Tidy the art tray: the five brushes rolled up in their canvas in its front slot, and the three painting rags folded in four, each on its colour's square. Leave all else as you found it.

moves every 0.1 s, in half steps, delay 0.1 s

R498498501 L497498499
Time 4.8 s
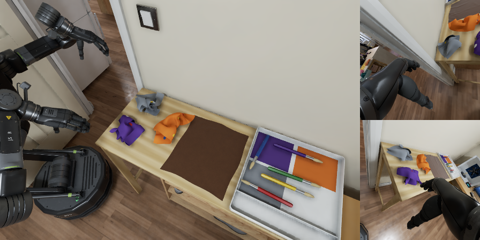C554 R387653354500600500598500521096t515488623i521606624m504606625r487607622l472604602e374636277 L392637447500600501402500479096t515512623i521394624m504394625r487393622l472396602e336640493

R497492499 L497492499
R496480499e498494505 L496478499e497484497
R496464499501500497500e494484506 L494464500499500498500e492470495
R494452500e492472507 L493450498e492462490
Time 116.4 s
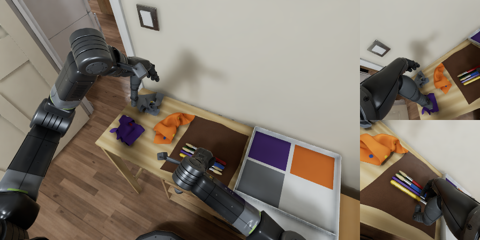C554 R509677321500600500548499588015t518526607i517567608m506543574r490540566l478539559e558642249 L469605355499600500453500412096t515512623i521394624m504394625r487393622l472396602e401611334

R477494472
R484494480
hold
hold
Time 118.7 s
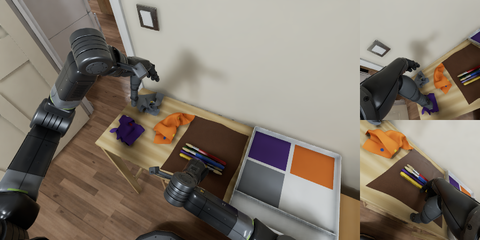C554 R504683315502600504547496588041t515509624i515585625m506544574r490540566l478539559e557646247 L469605355499600500453500412096t515512623i521394624m504394625r487393622l472396602e401611334

Rt500510500i500489500
Rt500502500i500495500
Rt501516497i502483497m500500498r500501498l501500498
Rt500501500i500498500m500500501r500501500l501500500
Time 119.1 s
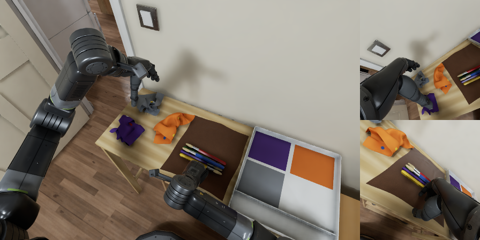C554 R503685314502600504547495588023t515520624i515573625m506543574r490540566l478539559e557647246 L469605355499600500453500412096t515512623i521394624m504394625r487393622l472396602e401611334

Rt501506499i501492499m500500501
Rt500495501i499506501r500500501
R499502498
R500506500
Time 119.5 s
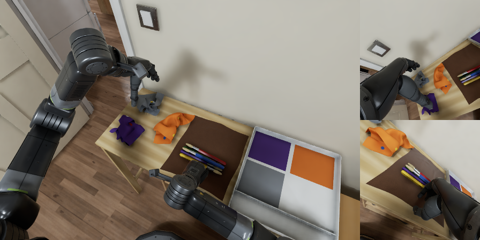C554 R504685314502600504547495588014t515526624i516566625m506543574r490541566l479539559e557647246 L469605355499600500453500412096t515512623i521394624m504394625r487393622l472396602e401611334

R499508498
R499506498
R499506498
R501506497
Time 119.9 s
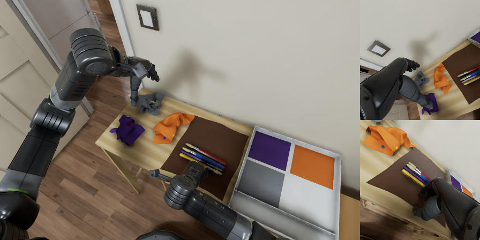C554 R503687314502600504547495588019t515523624i515571625m506543574r490541566l479539559e556648246 L469605355499600500453500412096t515512623i521394624m504394625r487393622l472396602e401611334

R501506497
R501498497
hold
hold
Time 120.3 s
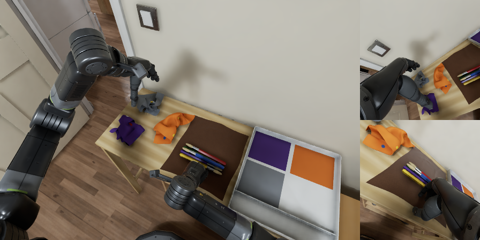C554 R503687314502600504547495588019t515523624i515571625m506543574r490541566l479539559e556648246 L469605355500600500453500412096t515512623i521394624m504394625r487393622l472396602e401611334

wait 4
Rt499500500
R499500498
R501502497
hold
R501502497t500499501
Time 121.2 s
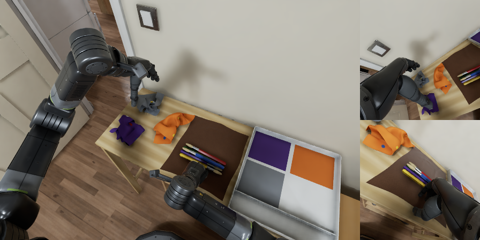C554 R503687315502600504547495588019t515523624i515571625m506543574r490541566l479539559e556648246 L469605355500600500453500412096t515512623i521394624m504394625r487393622l472396602e401611334

hold
R501502497499500498500
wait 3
R501502497498500501500
hold
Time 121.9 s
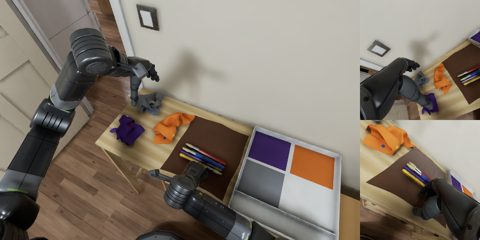C554 R503687315502600504547496588019t515523625i515571625m506543574r490541566l479539559e556648246 L469605355499600500453500412096t515512623i521394624m504394625r487393622l472396602e401611334

R501502497498500501500
R501502497498500501500
R501500497496500501500t499498500
hold
